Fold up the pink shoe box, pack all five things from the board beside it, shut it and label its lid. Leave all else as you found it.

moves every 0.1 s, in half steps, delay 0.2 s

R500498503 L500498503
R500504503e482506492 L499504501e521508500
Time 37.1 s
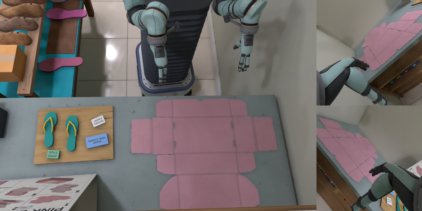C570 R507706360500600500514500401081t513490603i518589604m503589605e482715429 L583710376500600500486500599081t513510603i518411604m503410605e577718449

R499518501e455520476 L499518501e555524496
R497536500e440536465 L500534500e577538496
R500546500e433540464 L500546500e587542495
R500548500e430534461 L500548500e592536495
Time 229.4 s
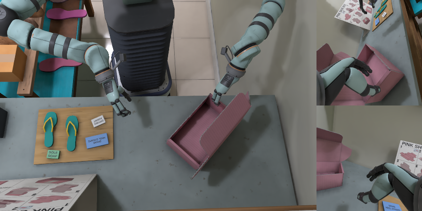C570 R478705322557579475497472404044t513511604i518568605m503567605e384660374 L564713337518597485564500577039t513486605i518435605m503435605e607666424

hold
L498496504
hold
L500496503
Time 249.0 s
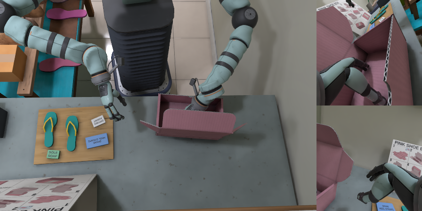C570 R474703317554579469487472405044t513511604i518567605m503568605e385655373 L531741321498600497570503571081t513510603i518411604m504412606e582682401

R523504469 Lm500508501
R546512437
R560516444501500501500 Lt500501500
R563516468e563516471 Lm501508502
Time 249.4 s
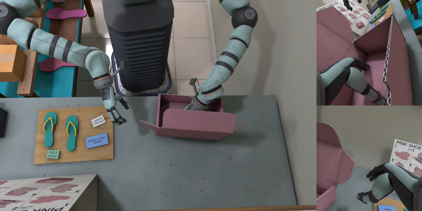C570 R479705311554579470487472405044t513511604i518567605m503568605e391657370 L531741321499600497570503571081t513510603i518411604m503411605e582682401

R560514489e555514478 Lm501507502
R553512506e549518483
R537506529e527514492 Lm500507502
R521500551e509508498
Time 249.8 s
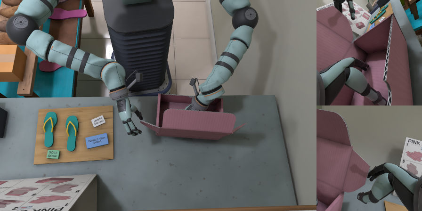C570 R490708307553579470488472405044t513511604i518567605m503568605e401659366 L532741321499600498570503571081t513511603i518411604m504411605e582682401

R521496556e509506498 Lm500507502
R530494551e517506495
R542494541e530506492
R548494530e537506491 Lm500506502
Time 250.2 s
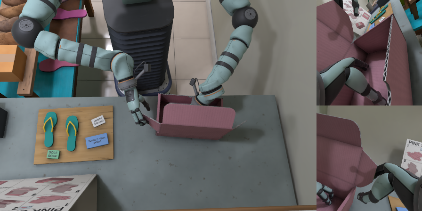C570 R496708317553579470487472405045t513511604i518568605m503568605e404661365 L531741321499600498570503571081t513511603i518411604m503411605e582681401

R549494518e540504491
R538492509
R496484504
R452474503i501498501 Lt499500500m500506502
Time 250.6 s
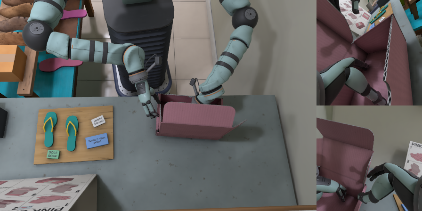C570 R505708322553579470487472405045t513511604i517569605m503568605e412662363 L531741321499600498570503571081t513511603i518411604m503411605e582681401

R432474507504500507500e441464515
R434480516509500516500e450452516
R441484524514500525500i500499500
R445488528518500529500i500500499
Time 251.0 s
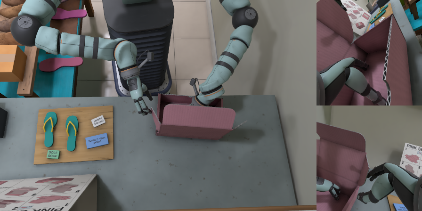C570 R493703325549583472489474404044t513511604i518567606m503568605e403655365 L531741321499600498570503571081t512511603i518411604m503411605e582681401

R444488531517500531500
R446490532517500531500 Lm500506501
R466492522513500521500
R488496508 Lt501500500
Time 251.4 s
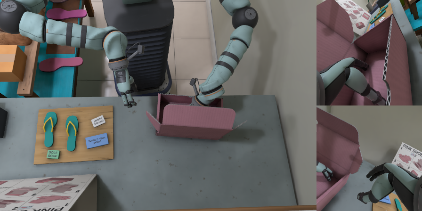C570 R480701332530594482493483402044t513511604i518567605m503568605e397646369 L532741321499600498570503571081t512511603i518411604m503411605e582682401

Lm500505502
hold
hold
Lm500505502
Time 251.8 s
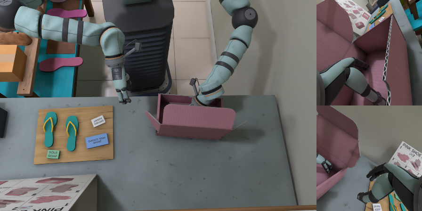C570 R479701333526595485494486401044t513511604i518567605m503568605e396644369 L532741321499600498571503571081t513511603i518411604m503410605e582682401

hold
R500500497
hold
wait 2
R471502494505496509500 L503498503t500499500
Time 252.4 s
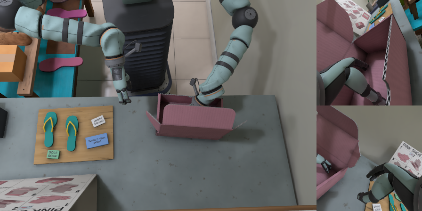C570 R479701332526595485494486401044t513511604i518567605m503568605e397644369 L532741321499600498571503571081t513511603i518411604m503410605e582682401

R438506488510492520500 L504484502503500495500
R426506489513492523500 L505478493495498488500m500506502
R425502492513492523500e466482525 L504478486488496484500t500501500m500499500
R424502493513492523500 L504484480485496484500m500496499
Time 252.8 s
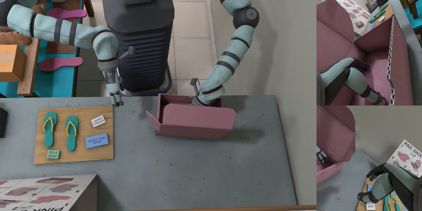C570 R470702330517598490499490400044t513511604i518567605m503568605e392643371 L533739321501600498570501571081t513510603i518411604m503414607e583680400

R430502493510494520500 L504490478487496485500m500496498
R456502496506496513500 L501496475m500497499
R486500499 L499498472
L499500472
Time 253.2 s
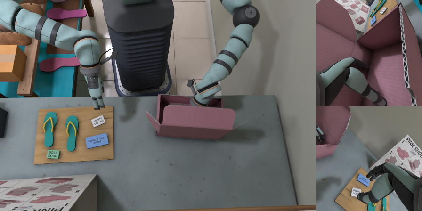C570 R453703328502600499505499400044t513511604i518567605m503568605e383640378 L534737315513599489568499573081t513511603i518411604m504412606e580677398

L503496479497498500500
L514486506497492500500m500499499
L526476533500486500500
L534462542500486503500
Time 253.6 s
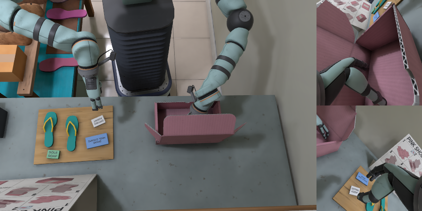C570 R453704328501600500505499400044t513511604i518567605m503568605e383640378 L535736311513598488566500575081t513511603i518411604m504410605e578677396

L532448539500488503500
L531430531501490504500
L531418529500492506500e541450528
L534428542498488507500
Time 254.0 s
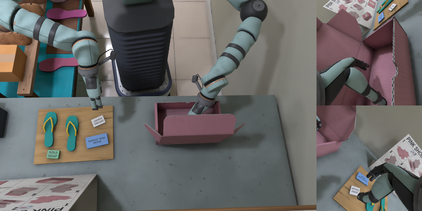C570 R453704328501600499505499400044t513511604i518567605m503568605e383640378 L542725318512599489559502581081t513511603i518411604m504410605e589670403

L539444559497482508500
L544462576495476510500
L546474588495472510500
L547480589495470510500
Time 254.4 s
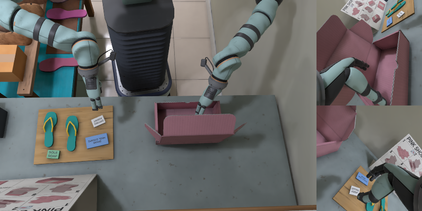C570 R453704328501600499505499400044t513511604i518567605m503568605e383640378 L548714328509599487550507586081t513511603i518411604m504410605e597662411

L550482589497470508500
L550482589498470510500
L547482589495470510500
L547482592495472510500
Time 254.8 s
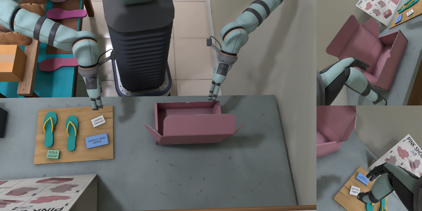C570 R453704328501600499505499400044t513511604i518567605m503568605e383640378 L560709349504599484526514596081t513511603i518411604m504410605e611656435

L547482592497472508500
L546480593497470508500
L540480587497472508500
L524486554498482504500
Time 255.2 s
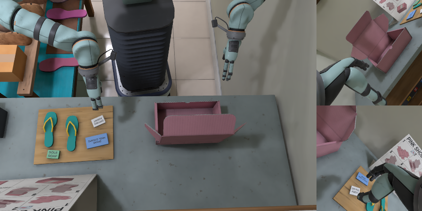C570 R453704328501600499505499400044t513511604i518567605m503568605e383640377 L569706366502598480506519598081t513511603i518411604m504410605e615650451

hold
hold
hold
L500498503500500500500
